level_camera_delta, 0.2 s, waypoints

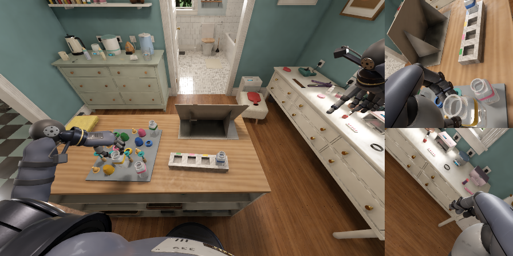R 556 300 371, 0 100 0, 97 0 23, 96, tips 15 -12 123, 21 106 124, 4 106 125, -13 107 122, -28 104 102. L -335 486 293, -1 100 1, -86 -1 -51, 26, tips 14 -26 124, 24 -68 125, 6 -65 125, -10 -42 56, -22 -42 51. Base. Camera 706, 0 74 67, 100 0 0

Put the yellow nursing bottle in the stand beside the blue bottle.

R501500500t500500500 L555475509500501499485t502479494i499511497m500509497r500500500l500500500 B500500500
